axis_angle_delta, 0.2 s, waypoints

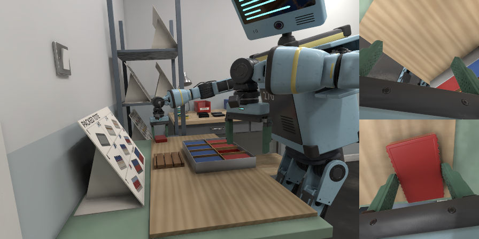R 629 -353 42, 0 0 -100, 99 14 0, 69. L 370 337 165, 0 -1 -100, 54 -84 1, 110. Base. Camera 610 909 344, -8 -98 -16, -99 9 -5

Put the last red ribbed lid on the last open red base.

right position: 0.0 0.0 1.4; gripper: 6.1
left position: 0.0 0.0 0.0
base: 0.0 0.0 0.0
